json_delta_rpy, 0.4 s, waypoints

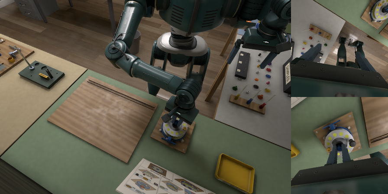R 479 8 87, 0 0 -100, -43 -90 0, 15. L 279 221 276, 0 0 -100, 0 -100 0, 110. Base. Camera 802 -73 681, -58 -10 -81, -19 98 2

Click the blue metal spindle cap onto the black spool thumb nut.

{"right": {"position": {"x": 0.0, "y": 0.1, "z": -10.7}, "rotation": {"roll": -0.1, "pitch": -0.1, "yaw": -0.1}, "grip": 0.06}, "left": {"position": {"x": 0.1, "y": 0.2, "z": -0.1}}, "base": {"forward": -0.2, "left": 0.0, "turn_left": 0.0}}
